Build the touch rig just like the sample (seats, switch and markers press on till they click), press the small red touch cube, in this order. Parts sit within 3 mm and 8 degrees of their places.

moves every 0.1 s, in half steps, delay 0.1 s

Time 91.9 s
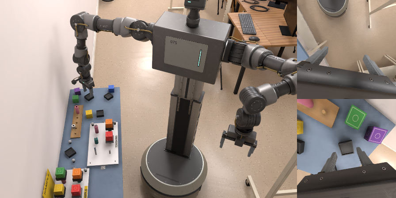C545 R400832599500600500426500567061e406700610 L599753427500600500593500463110e653662446

R500506500
hold
hold
hold
R499504498
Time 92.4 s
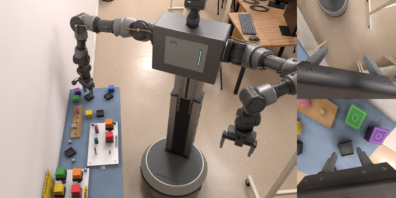C545 R400834599500600500426500567061e406702609 L599753427500600500593500463110e653662446

R497510495
R497514495
R499518498
R501526502
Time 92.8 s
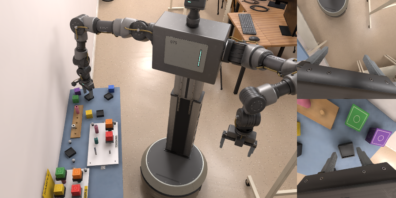C545 R399836598500600500426500567061e405704608 L599753427500600500593500463110e653662446

R501532502
R500526500
R500516500
R499508498
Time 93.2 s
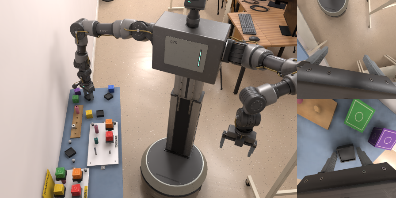C545 R399842599500600500426500567061e405709605 L599753427500600500593500463110e653662446

Re498502490
R500500500
R498498501500500500460
R501500502500500500460
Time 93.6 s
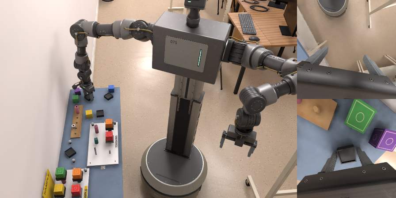C545 R399842598500600500426500567061e405710603 L599753427500600500593500463110e653662446

R500500500500500500460
R500500500500500500460
R500496500500500500490
R502480499500500500490
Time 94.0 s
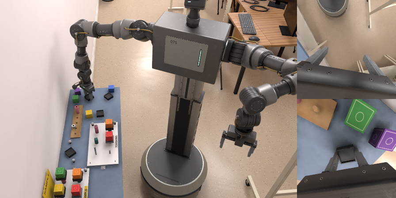C545 R399842598500600500426500567047e405710603 L599753427500600500593500463110e653662446

R502460495500502500490
R507442477500506500500
R516432458500512500500
R523434434500518500500
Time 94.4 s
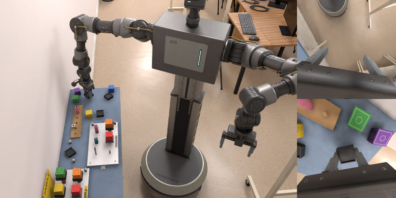C545 R400833595500600500428500569047e405703607 L599753427500600500593500463110e653662446

R528442417502522499500
R530452403502524499500
R532460402500524500500
R533468399500526500500
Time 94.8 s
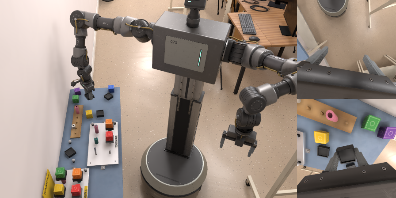C545 R406821578500600500440500580047e406697610 L600753427500600500593500463110e653662446

R535472398499526498500
R535478396499528498500
R534480396500528500500
R535484394502528499500
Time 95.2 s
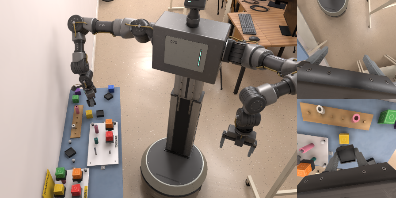C545 R413816556500600500457500590047e403702602 L599753427500600500593500463110e653662446

R534488396502526499500e488534411
R535492394500528500500e492534402
R534496396500528500500e497530402
R532502408500524500500e502528409
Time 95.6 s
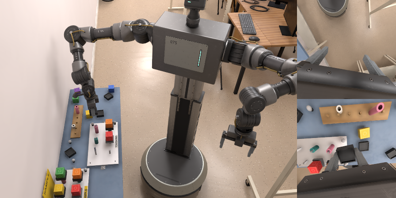C545 R420813534500600500476500597047e401709584 L599753427500600500593500463110e653662446

R527508424500520500500
R517516450500514500500
R509522472498508501500
R503522488
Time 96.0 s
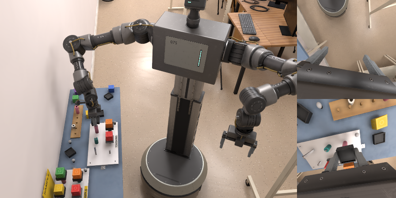C545 R425816520500600501489499599047e402715568 L600753427500600500593500463110e653662446

R501516497
R500510500
hold
hold
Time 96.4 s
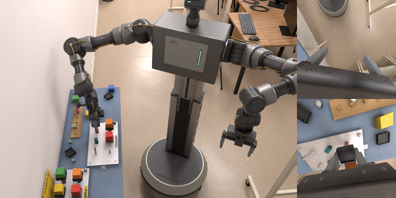C545 R425819519500600500489500599047e403717566 L599753427500600500593500463110e653662446

hold
R501500502
hold
hold
R496506502501500502500
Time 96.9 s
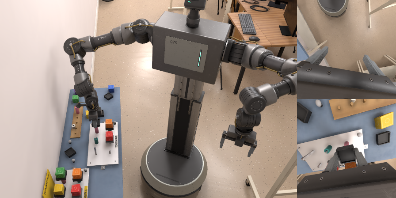C545 R425819519500600500489500599047e403717566 L599753427500600500593500463110e653662446

R495512503
R496512502501500502500
R498510501
R500512500
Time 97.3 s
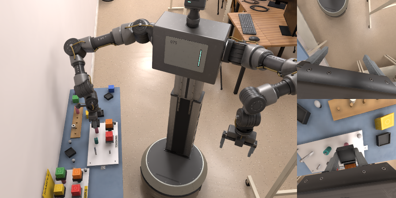C545 R425821519499600500489500599047e403718565 L599753427500600500593500463110e653662446

R500514500
R501514502
R501512502
R501510502
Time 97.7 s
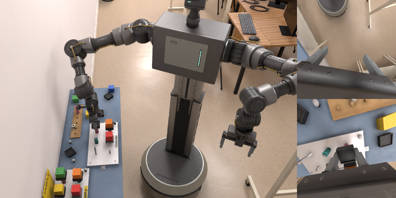C545 R425823519499600500489500599047e403720565 L600753427500600500593500463110e653662446

R501510502
hold
hold
hold
